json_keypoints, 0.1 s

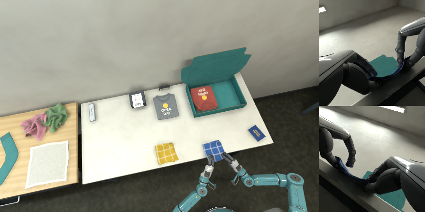R 596 -35 9, 84 45 -31, 27 15 95, 0, tips 15 38 126, 22 52 126, 4 52 127. L 597 55 19, 84 -44 -31, -27 14 -95, 13, tips 15 -33 124, 21 -61 125, 4 -61 125. Base. Camera 440 381 1344, 43 -3 -90, -19 -98 -5
{"right": {"points": [495.1, -89.3, 46.5, 592.9, -36.8, -0.2, 598.4, -33.9, 18.8], "thumb": [15.4, 37.7, 126.2], "index": [22.1, 52.4, 126.3], "middle": [3.8, 52.5, 126.7]}, "left": {"points": [496.1, 108.2, 56.3, 592.6, 57.5, 3.4, 601.8, 52.8, 35.1], "thumb": [15.5, -33.0, 124.0], "index": [20.7, -61.4, 125.5], "middle": [4.4, -61.3, 125.5]}, "base": [0.0, 0.0, 0.000]}

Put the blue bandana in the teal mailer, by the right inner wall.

{"right": {"points": [495.3, -89.2, 46.3, 593.1, -36.8, -0.5, 598.6, -33.8, 18.5], "thumb": [15.4, 48.7, 123.1], "index": [21.0, 45.0, 124.1], "middle": [4.6, 47.4, 123.8]}, "left": {"points": [494.3, 109.4, 50.8, 592.0, 58.1, 1.9, 598.8, 54.6, 25.3], "thumb": [15.4, -36.5, 125.0], "index": [20.7, -56.9, 125.5], "middle": [4.4, -56.8, 125.5]}}
